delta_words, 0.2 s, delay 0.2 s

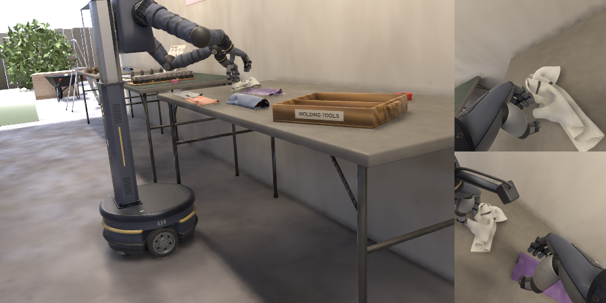R 54 167 2349, 6 99 11, 88 -10 47, 53, tips 15 13 124, 21 81 125, 4 81 125, -13 82 122, -27 83 110. L 16 236 2573, 4 100 -1, -65 2 -76, 38, tips 15 -21 124, 21 -73 125, 4 -73 126, -13 -74 122, -28 -76 110. Base. Camera 1086, -2 25 97, 100 8 0

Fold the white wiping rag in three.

R right 0 close 1t500500500i500501500r500500500l500500500 L left 3 down 24 away 1 close 2t500499500i500500500m500501499r500500500l500501500 B500500500
